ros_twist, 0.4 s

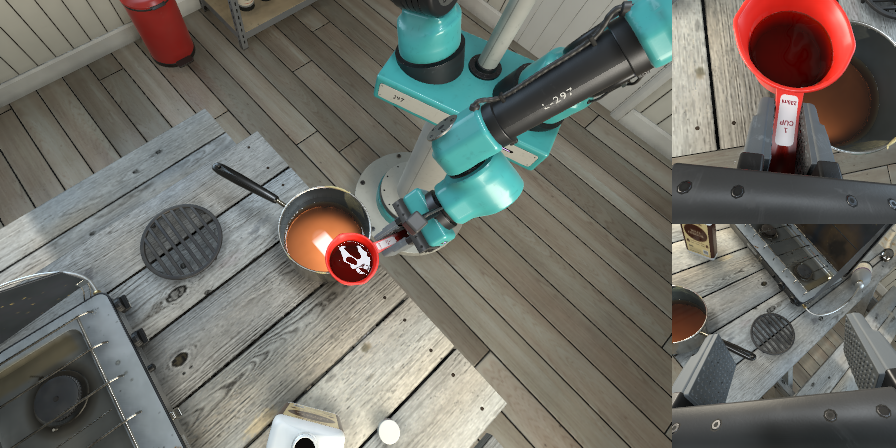R 518 -422 467, 86 28 -42, 47 -76 45, 94. L 600 -1 185, 61 -43 -67, -58 -82 0, 19. Camera 819 -7 755, -33 -15 -93, -50 86 4

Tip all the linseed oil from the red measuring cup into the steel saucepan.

right_twist: {linear: {x: 0.000, y: 0.000, z: 0.000}, angular: {x: 0.00, y: 0.00, z: 0.00}}
right_gripper: {position: 0.094}
left_twist: {linear: {x: -0.037, y: -0.059, z: -0.010}, angular: {x: 0.00, y: 0.00, z: 0.00}}
left_gripper: {position: 0.000}
